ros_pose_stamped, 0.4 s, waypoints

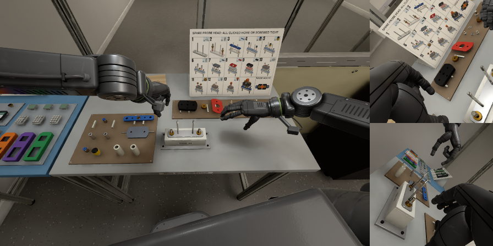R 389 -260 115, 16 39 -91, 36 83 42, 81, tips 13 -10 103, 18 89 104, 3 90 105, -11 90 102, -24 88 86. L 444 -22 192, 2 -3 -100, -79 62 -3, 22, tips 13 -15 104, 13 -63 105, 6 -37 62, -9 -34 55, -18 -32 50. Base. Head -13 53. Camera 125 -18 536, 58 -13 -80, -23 -97 0
right_pose: {position: {x: 0.3891, y: -0.2605, z: 0.1150}, orientation: {x: 0.197, y: 0.956, z: 0.213, w: 0.042}}
right_gripper: {position: 0.0806}
right_thumb: {thumb_x: 0.0126, thumb_y: -0.0104, thumb_z: 0.1033}
right_index: {index_x: 0.0177, index_y: 0.0890, index_z: 0.1042}
right_middle: {middle_x: 0.0033, middle_y: 0.0897, middle_z: 0.1053}
right_ring: {ring_x: -0.0105, ring_y: 0.0899, ring_z: 0.1022}
right_little: {little_x: -0.0236, little_y: 0.0879, little_z: 0.0857}
left_pose: {position: {x: 0.4436, y: -0.0222, z: 0.1919}, orientation: {x: -0.438, y: 0.899, z: -0.015, w: 0.001}}
left_gripper: {position: 0.0225}
left_thumb: {thumb_x: 0.0125, thumb_y: -0.0150, thumb_z: 0.1045}
left_index: {index_x: 0.0127, index_y: -0.0634, index_z: 0.1054}
left_middle: {middle_x: 0.0056, middle_y: -0.0368, middle_z: 0.0621}
left_ring: {ring_x: -0.0086, ring_y: -0.0343, ring_z: 0.0549}
left_little: {little_x: -0.0177, little_y: -0.0324, little_z: 0.0498}
base: {forward: 0.0000, left: 0.0000, turn_left: 0.000}
head: {pan: -0.228, tilt: 0.931}

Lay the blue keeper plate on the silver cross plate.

right_pose: {position: {x: 0.3892, y: -0.2608, z: 0.1146}, orientation: {x: 0.197, y: 0.956, z: 0.212, w: 0.042}}
right_thumb: {thumb_x: 0.0125, thumb_y: -0.0103, thumb_z: 0.1033}
right_index: {index_x: 0.0178, index_y: 0.0890, index_z: 0.1043}
left_pose: {position: {x: 0.5419, y: 0.0788, z: 0.0884}, orientation: {x: -0.589, y: 0.808, z: -0.004, w: 0.003}}
left_thumb: {thumb_x: 0.0126, thumb_y: -0.0149, thumb_z: 0.1045}
left_index: {index_x: 0.0127, index_y: -0.0633, index_z: 0.1053}
left_middle: {middle_x: 0.0056, middle_y: -0.0369, middle_z: 0.0621}
left_ring: {ring_x: -0.0086, ring_y: -0.0342, ring_z: 0.0551}
left_little: {little_x: -0.0173, little_y: -0.0325, little_z: 0.0498}
base: {forward: 0.0001, left: 0.0000, turn_left: 0.000}
head: {pan: -0.227, tilt: 0.930}
